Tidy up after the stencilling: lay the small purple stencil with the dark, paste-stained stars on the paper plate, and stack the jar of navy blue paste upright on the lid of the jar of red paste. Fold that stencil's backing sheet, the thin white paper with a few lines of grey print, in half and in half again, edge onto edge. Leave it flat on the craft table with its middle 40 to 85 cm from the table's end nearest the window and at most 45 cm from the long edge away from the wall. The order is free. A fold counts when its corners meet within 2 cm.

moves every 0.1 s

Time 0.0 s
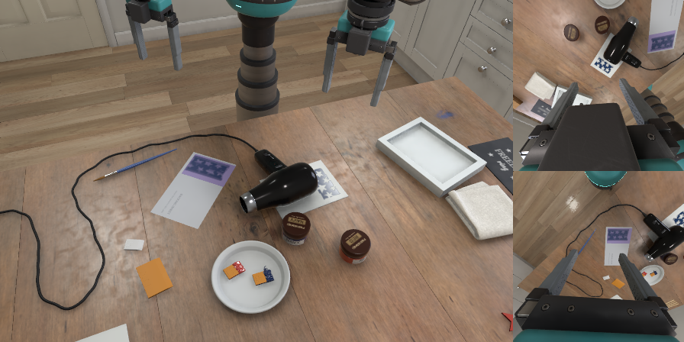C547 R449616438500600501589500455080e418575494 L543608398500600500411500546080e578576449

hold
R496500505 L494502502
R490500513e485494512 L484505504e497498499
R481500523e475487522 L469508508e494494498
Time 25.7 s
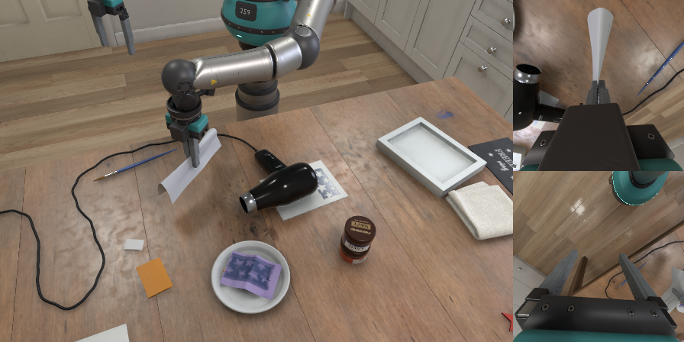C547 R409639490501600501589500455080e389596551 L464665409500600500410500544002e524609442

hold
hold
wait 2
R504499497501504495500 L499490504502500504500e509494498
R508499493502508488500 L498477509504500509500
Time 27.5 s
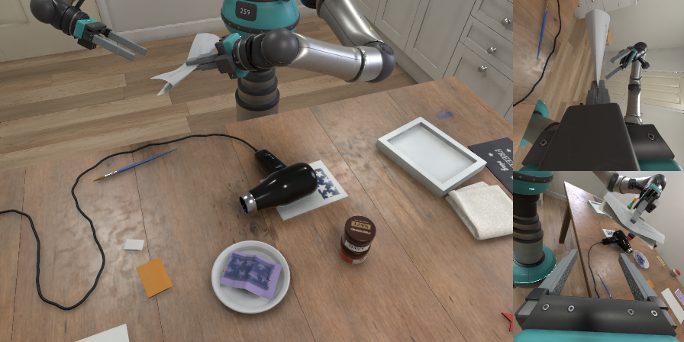C547 R430630469591535476490464407080e389609549 L463620446418539542466408518002e570621448

R513493484518512475500e501509498 L500490510504500508500
R512494485521510475500e501508495 L500497503502500503500
R511494485523508476500e502510495 L500500500
R511494487524506478500e502510495
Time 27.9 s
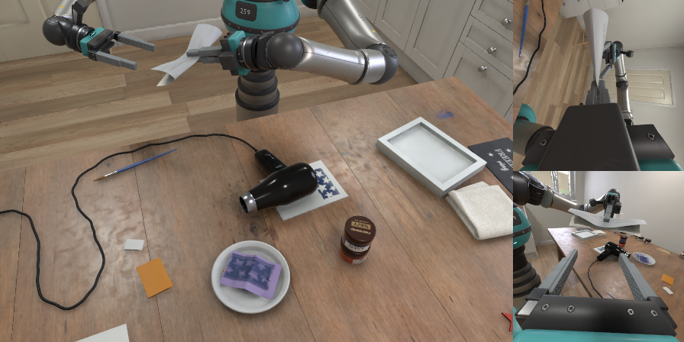C547 R435627462594508467467503406080e389613547 L463617448415530543473405514002e571623449

R510495488525503479500e502507493
R510496488527501479500e502505491
R509495489528499480500e502504489
R509496490527498481500e502503489
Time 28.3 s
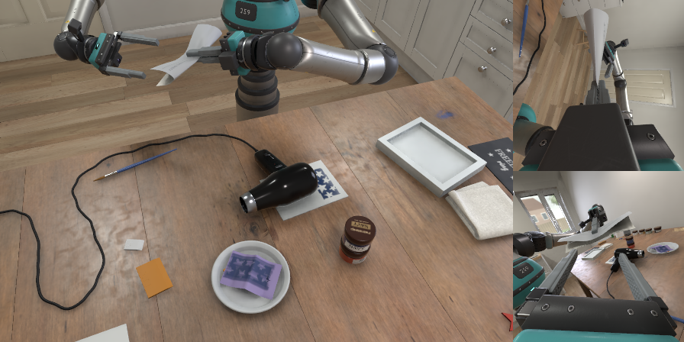C547 R439625456593491465474550417080e390616543 L463617448415531543473405514002e571623449

R509496490527497481500
R508496490528496481500
R508497490528496481500
R508497490528497481500
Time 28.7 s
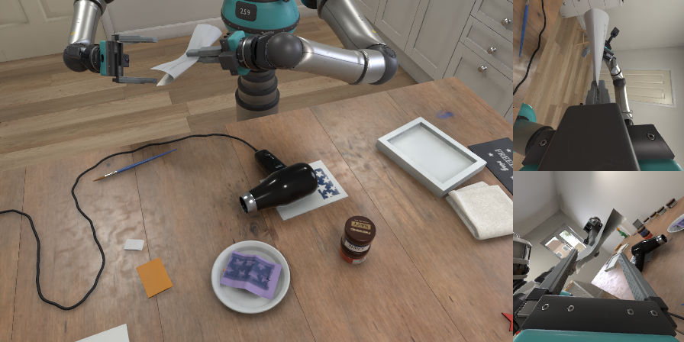C547 R443623452591479464498584446080e391618538 L463617448415531543472405514002e571623449

R509497490527497481500
R508497490525497483500
R506498492520497487500e501499495
R503498494514498491500e500497497
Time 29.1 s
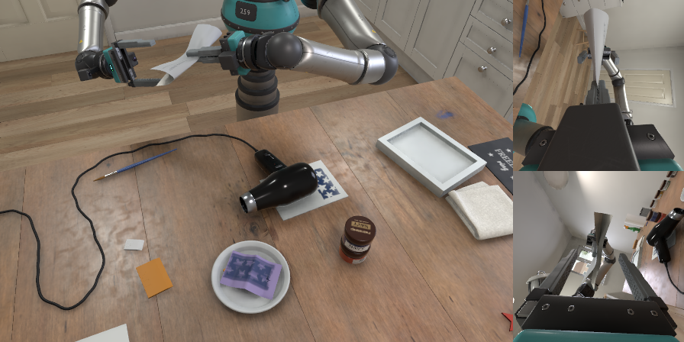C547 R446622447586471458523595480080e392618536 L463617448415531543472405514002e571623449

R501499497507499495500e500498499
hold
hold
R500500500
hold
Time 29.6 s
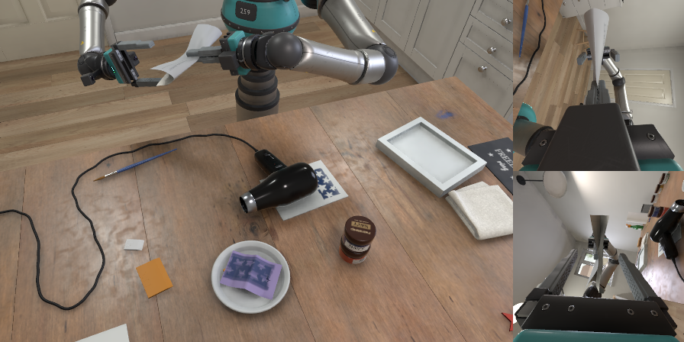C547 R447622447585469457527595486080e392618536 L463617448415531543472405514002e571623449

R501499500500500500497
R508497496
R517495492
R528492487
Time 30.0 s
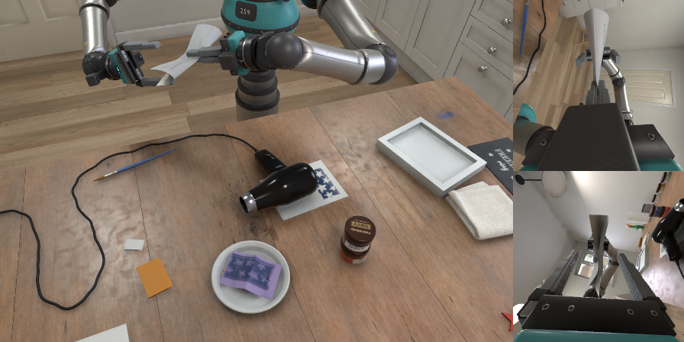C547 R452621444585469457527595486077e392618534 L463617448415531543472405514002e571623449

R534490483500501500492
R534489483
R531490486500500500493
R524491489
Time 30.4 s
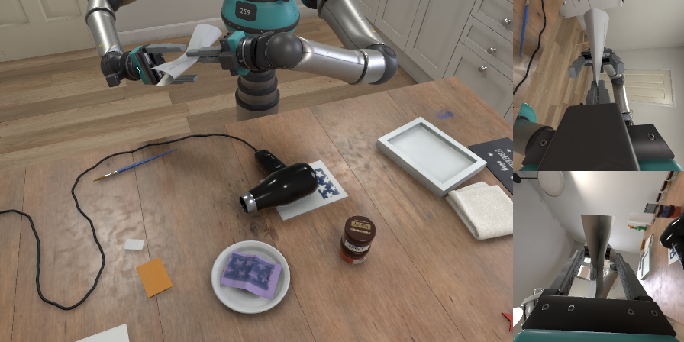C547 R466616437585469457527595486062e395619526 L463617448415531543472405514002e571623449

R517494491
R509497495e502497494
hold
hold
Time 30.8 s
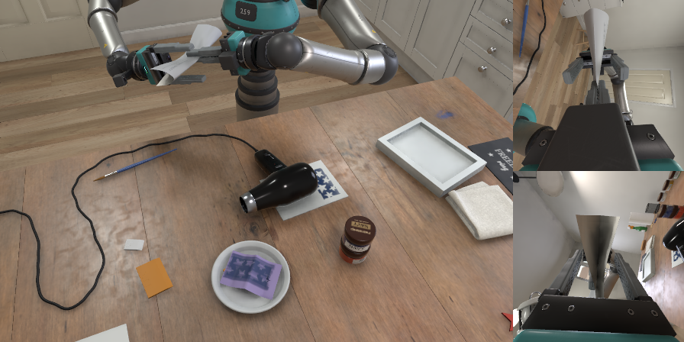C547 R470615435585469457527595486062e397619523 L463617448415531543472405514002e571623449

R499500501500500500460
R500500500500500500460
R500500500500500500460
R500500500500500500460
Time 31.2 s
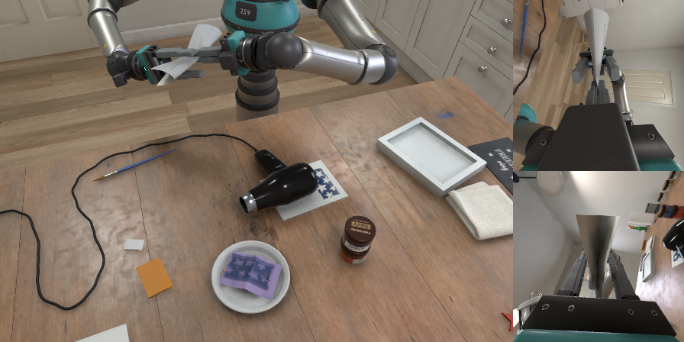C547 R469615435585469457527595486034e396619523 L463617448415531543472405514002e571623449

R500500500500500500468
hold
hold
hold
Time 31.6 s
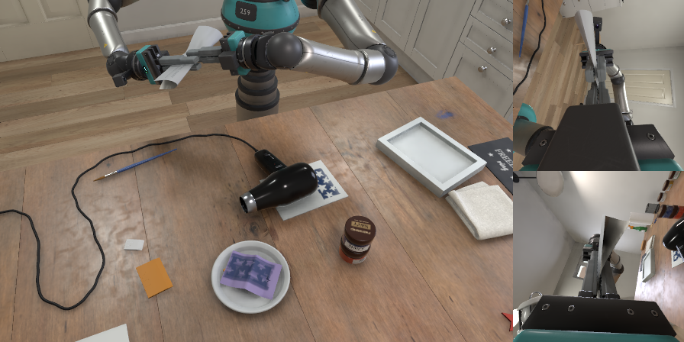C547 R469615435585469457527595486004e396619523 L463617448415531543472405514002e571623449

R500500500500500500497
hold
R499500499500500500505
R496500492
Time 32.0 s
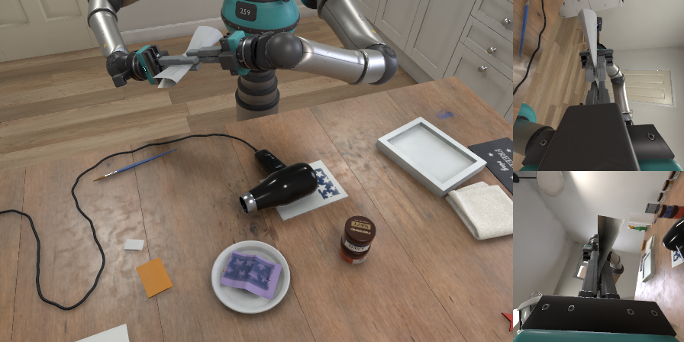C547 R469615435585469457527595486004e397619523 L463617448415531543472405514002e571623449

R492500484500500500497
R489500478
R487500475500501500505
R482500469
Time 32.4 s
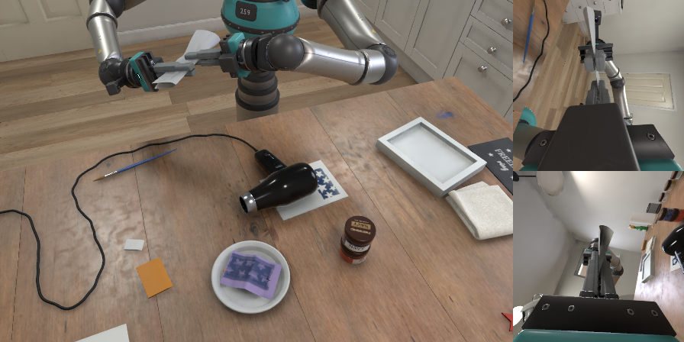C547 R468614428586469461528595486002e400619517 L462617444413530539473405514002e571623449

R477501464
R474501463
R500500502500500500500 L501500502500501500500
hold
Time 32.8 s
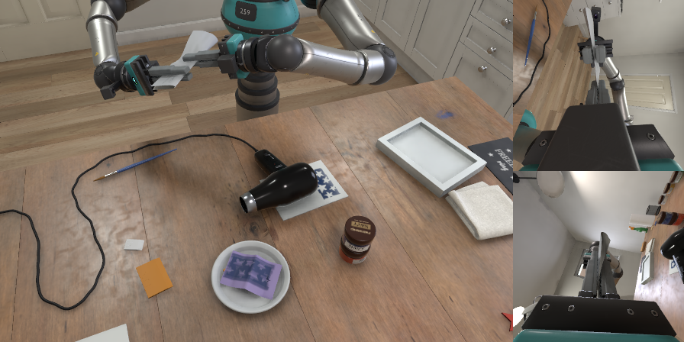C547 R467614426587468462528595486004e402619514 L462617443412530537473405514002e571623448

R506500504
L500500500
hold
R500500500500500500506
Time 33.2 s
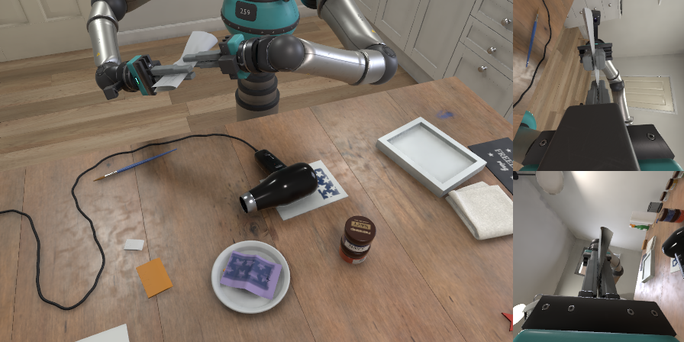C547 R467614426587468462528595486008e402619513 L462617442412530537473405514002e571623449

hold
R498500499500501500500 L500500502
R494500494501502500500 L501500508501502499500
R490500491501503500500 L502500513501504499500
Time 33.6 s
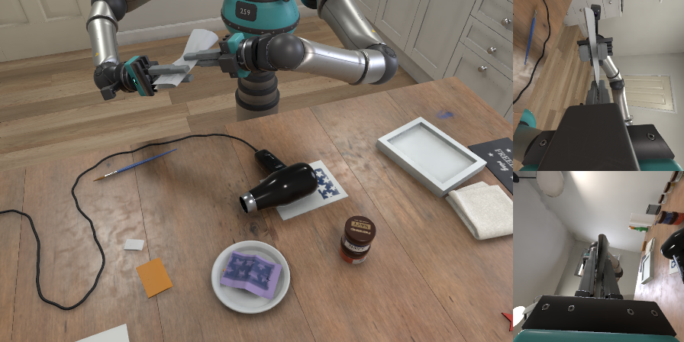C547 R466614424586469460528595486010e402619513 L462617445413531539472405513002e571623449

R489500490501503500500 L502500514501505499500
R491500492501503500500 L502500511
R495500496 L501500506501502500500
hold
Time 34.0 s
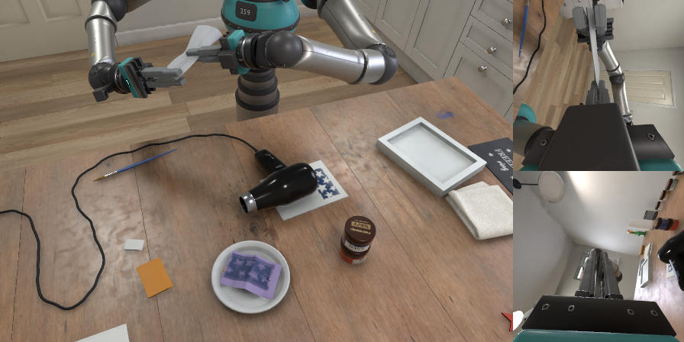C547 R462614422585469457528595486010e402619513 L463617449415531543472405513002e571623449

hold
R500500500500500500497
hold
hold
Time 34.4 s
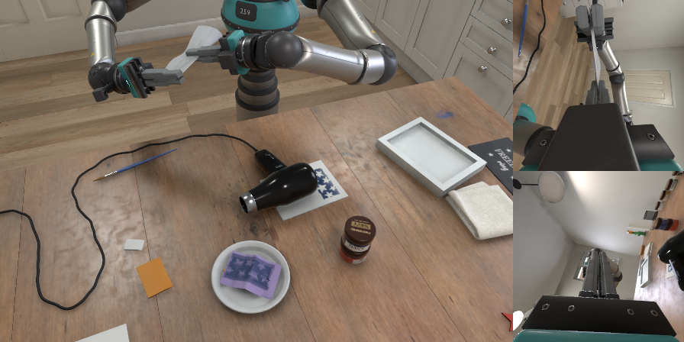C547 R462614422585469457528595486003e402619513 L463617449415531543472405513002e571624449

hold
R501500500500500500495
hold
hold
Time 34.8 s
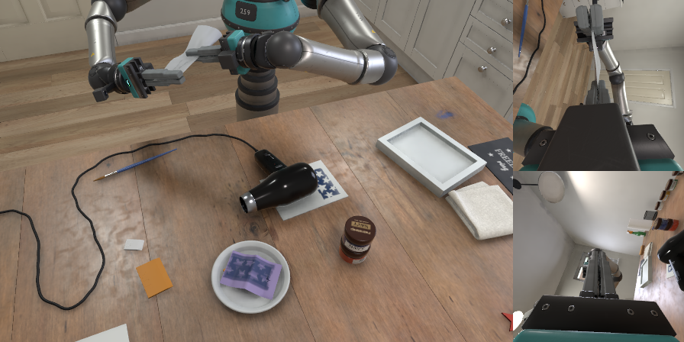C547 R462614422585469457528595486002e402619513 L463617449415531543472405514002e571624449

hold
R500500500500500500528
hold
hold
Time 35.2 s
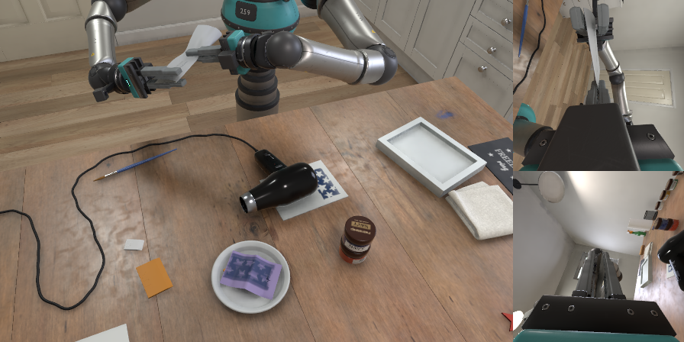C547 R463614422585469457528595486019e402619513 L463617449415531543472405514002e571624449

hold
hold
hold
R501500503500500500510
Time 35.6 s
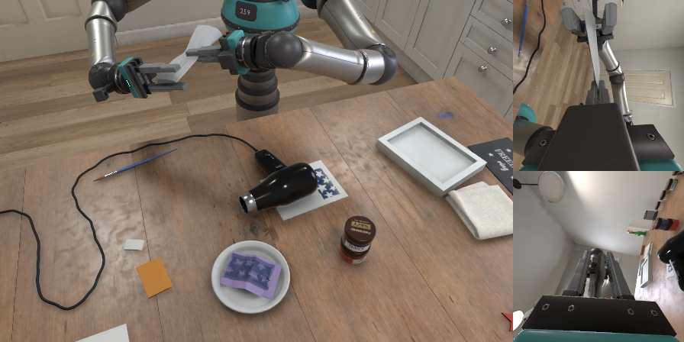C547 R463614422585469457528595486030e402619513 L463617449415531543472405513002e571624449

R504500509
R507500515500500500517
R509500518
R510500520500500500511
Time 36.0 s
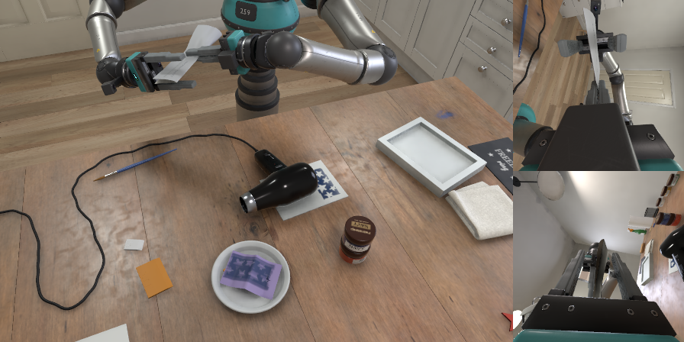C547 R466614429585469457527595486057e399619517 L463617449415531543472405513002e571624449

R510500521
R511500524e492501516
R514500529e491500520
R517501534e491502523
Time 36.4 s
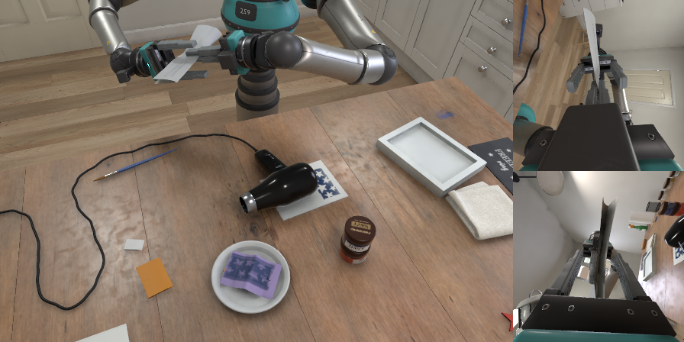C547 R472614440585469457528595486060e396620526 L463617449415531543472405513002e571624449

R518500536e492504524
R516500533e494504521
R512500524e496503515
R507500515e498502509
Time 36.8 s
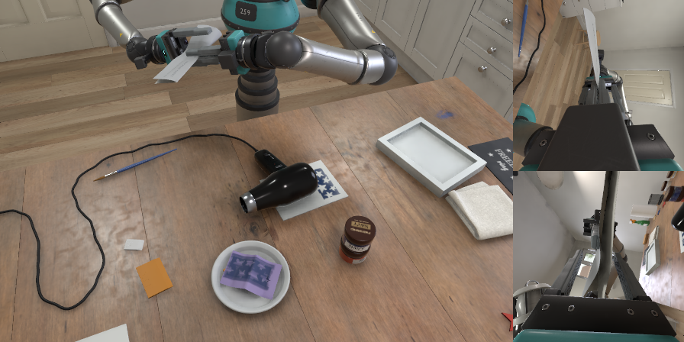C547 R478614453585469457527595486060e393622535 L463617449415531543472405513002e571624449

R503501506e499501504
R501500502
hold
R500500500499500500460
R500500500500500500460
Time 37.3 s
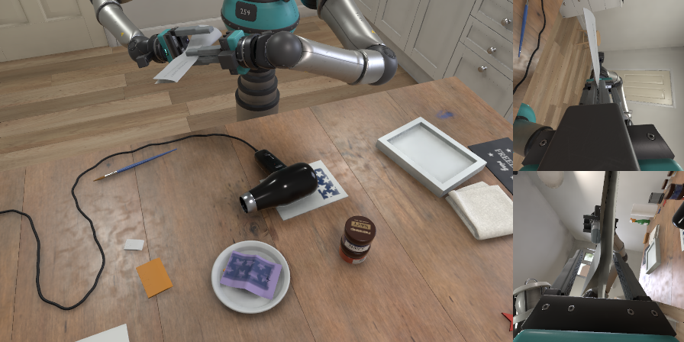C547 R479614454585469457527595486060e393622536 L463617449415531543472405514002e571624449

R500500500500500500460
R500500500500500500460
R500500500500500500465
hold
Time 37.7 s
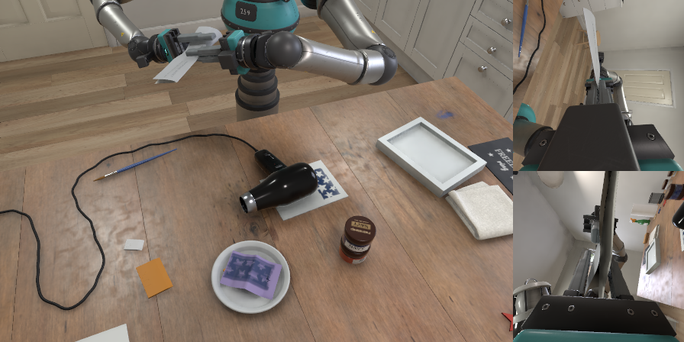C547 R479614454585469457528595486024e393622536 L463617449415531543472405514002e571624449

hold
hold
hold
hold
R500500500500500500495
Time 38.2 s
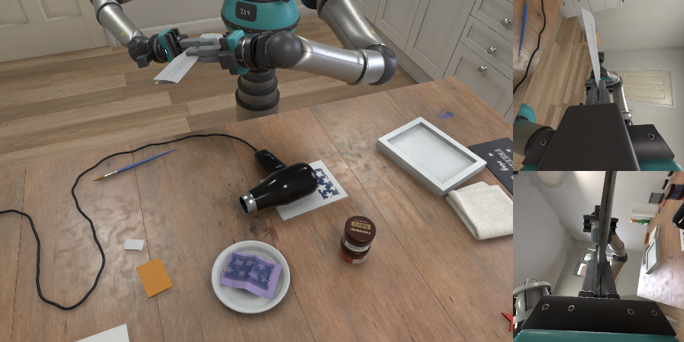C547 R479614454585469457527595486004e393622536 L463617449415531543472405513002e571624449

hold
hold
hold
R500500500500500500508
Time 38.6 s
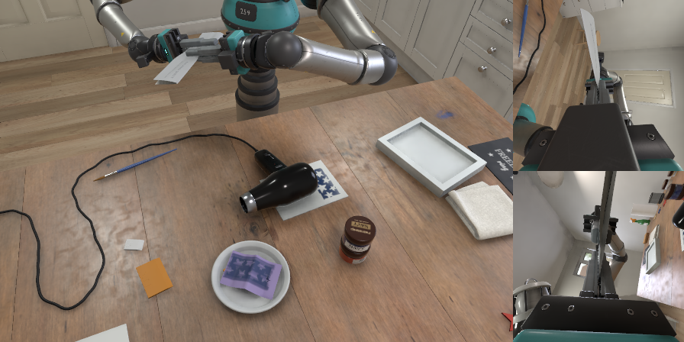C547 R479614454585469457527595486002e393622536 L463617449415531543472405513002e571624449

hold
hold
hold
R501500502
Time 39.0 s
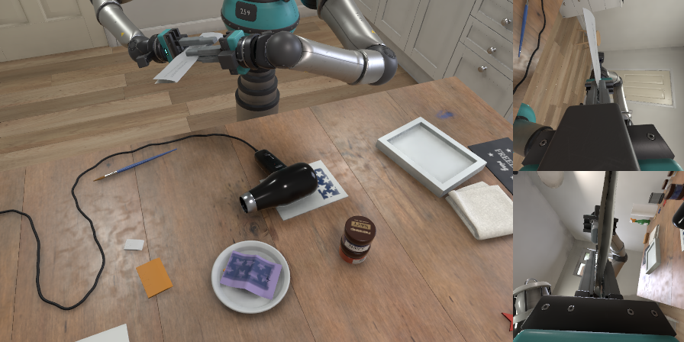C547 R479614454585469457527595486010e393622536 L463617449415531543472405513002e571624449

R504500507
R507500514
R510500521
R511500522
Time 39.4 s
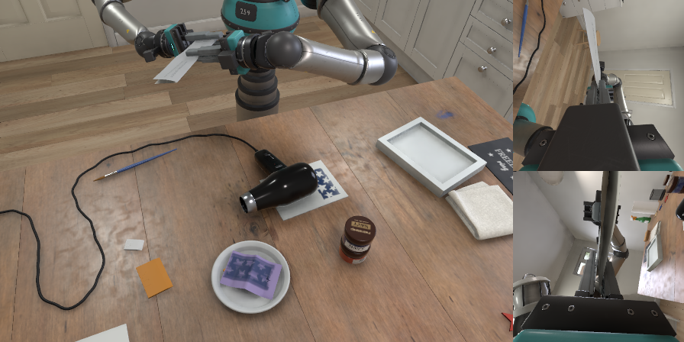C547 R482614461585469457527595486010e392623540 L463617449415531543472405513002e571624449

R509500518
R506500512
hold
hold
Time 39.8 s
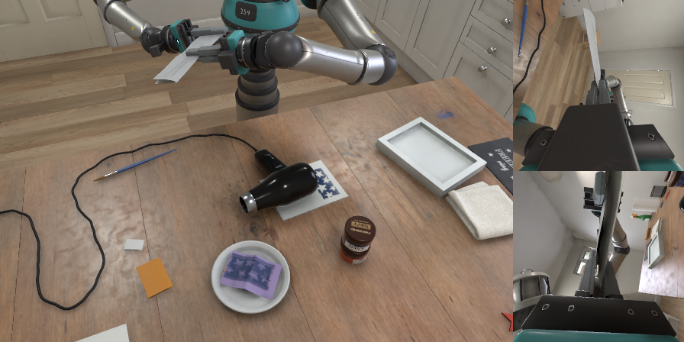C547 R484614465585469457527595486010e392624543 L463617449415531543472405513002e571624449

R500500500500500500497
hold
hold
hold
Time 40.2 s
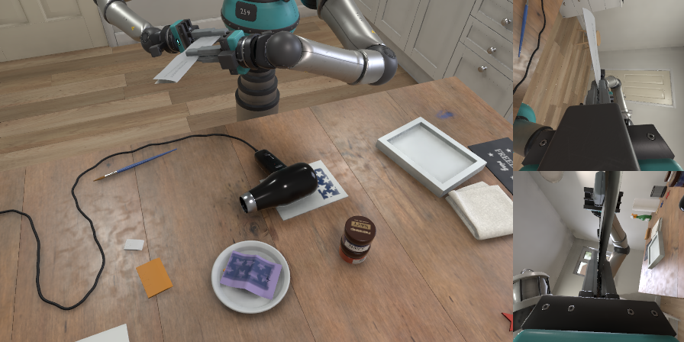C547 R484614465585469457527595486003e392624543 L463617449415531543472405513002e571624449

R500500500500500500495
hold
R500500500500500500508
hold
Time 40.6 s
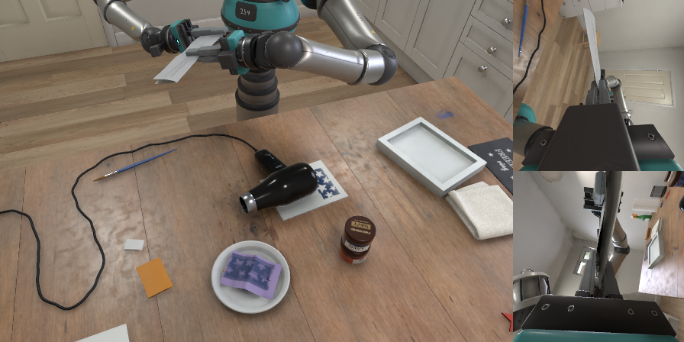C547 R484614465585469457527595486009e392624543 L463617449415531543472405514002e571624449

hold
R503501505
R506501511
R506500513
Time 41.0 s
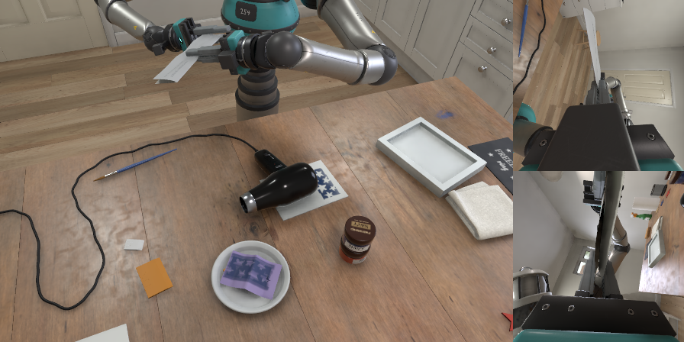C547 R486614468585469457528595486010e392625545 L463617449415531543472405514002e571624449

R506499512
R504500508
hold
hold
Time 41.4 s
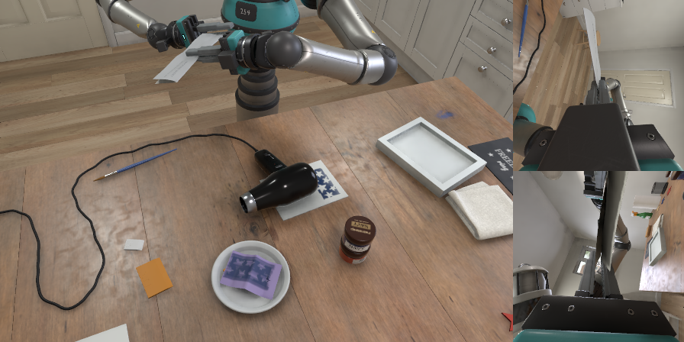C547 R487614471585469457527595486010e392626547 L463617449415531543472405513002e571624449

R498493502494502502500
R496484504488504506500e497491505
R494477504482506509500e495487507
R492474502477509512508
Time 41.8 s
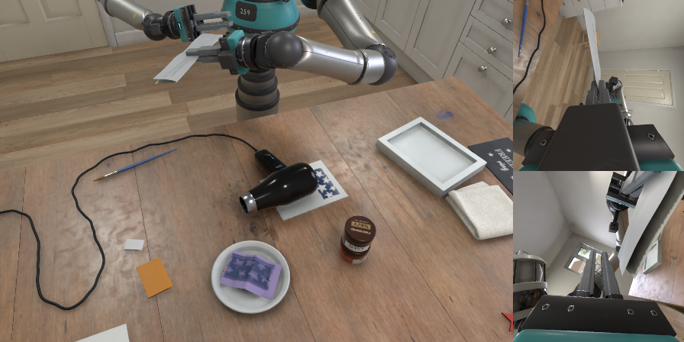C547 R485607472585469457515592464010e391622549 L463617449415531543472405513002e571624449

R490479496474510513500
R489485490473509513518
R489491483473509513500
R489496480473510513515
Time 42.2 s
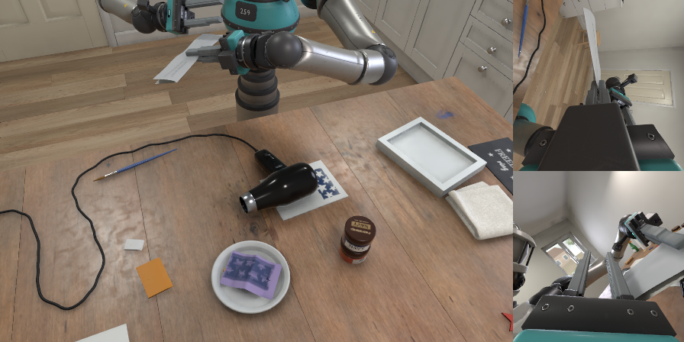C547 R481601467585469457490570430034e391621548 L463617449415531543472405513002e571624449

R488499477473510513500
R488500476473510512516e503505486
R488501476476509511500e503505486
R489501477479508511517
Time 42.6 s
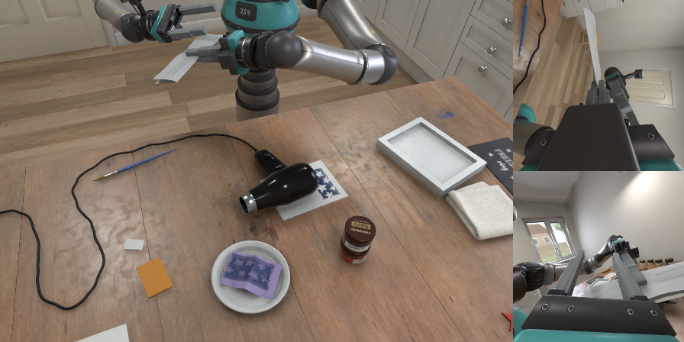C547 R475601457585469457468535412059e392623542 L463617449415531543472405514002e571624449

R490502478481508510500
R491502479483507508517
R493505481485505507500
R495508483488504506500
